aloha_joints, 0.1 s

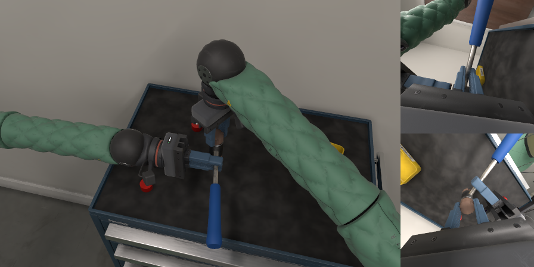R joints 80 51 -64 117 -89 108 -1, 683 -227 168, 1 1 -100, -91 41 -1, 30. L joints 65 27 -79 116 -137 10 -65, 639 -246 127, 15 -99 0, 0 0 -100, 10. Torso joints 685. Camera 177 -386 817, 59 23 -77, 36 -93 0
[1.128, 0.466, -1.375, 2.028, -2.391, 0.168, -1.132, 0.09, 1.388, 0.886, -1.124, 2.044, -1.554, 1.879, -0.015, 0.27, 0.685]

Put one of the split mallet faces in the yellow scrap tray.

[1.123, 0.466, -1.371, 2.028, -2.389, 0.165, -1.128, 0.00, 1.387, 0.884, -1.123, 2.042, -1.555, 1.883, -0.157, 0.24, 0.686]
